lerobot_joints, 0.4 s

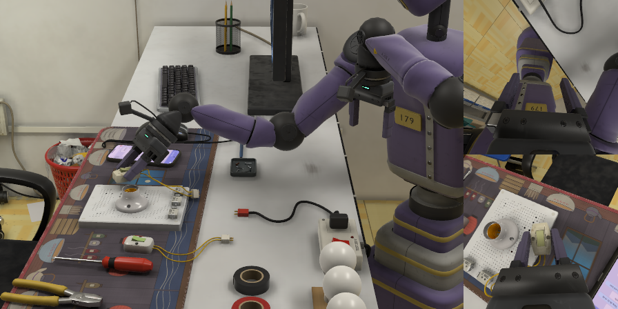R joints 57 13 40 68 3 -67 149, 540 -416 55, 74 -20 -65, -26 -96 0, 34. L joints 113 12 -71 120 112 -102 112, 243 -22 193, -2 0 -100, 0 -100 0, 68. Torso joints 202. Camera 1357 788 784, -61 -66 -43, -73 68 -1
{"right_j1.pos": 57.2, "right_j2.pos": 12.9, "right_j3.pos": 40.0, "right_j4.pos": 68.4, "right_j5.pos": 2.8, "right_j6.pos": -67.2, "right_j7.pos": 149.5, "right_grip.pos": 50, "left_j1.pos": 112.7, "left_j2.pos": 11.8, "left_j3.pos": -71.3, "left_j4.pos": 119.7, "left_j5.pos": 111.8, "left_j6.pos": -101.6, "left_j7.pos": 112.1, "left_grip.pos": 100, "t1.pos": 201.6}

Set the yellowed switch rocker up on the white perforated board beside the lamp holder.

{"right_j1.pos": 68.4, "right_j2.pos": 17.8, "right_j3.pos": 37.6, "right_j4.pos": 41.1, "right_j5.pos": -1.3, "right_j6.pos": -50.6, "right_j7.pos": 151.8, "right_grip.pos": 0, "left_j1.pos": 112.8, "left_j2.pos": 11.8, "left_j3.pos": -71.2, "left_j4.pos": 119.7, "left_j5.pos": 111.9, "left_j6.pos": -101.6, "left_j7.pos": 112.2, "left_grip.pos": 100, "t1.pos": 201.6}
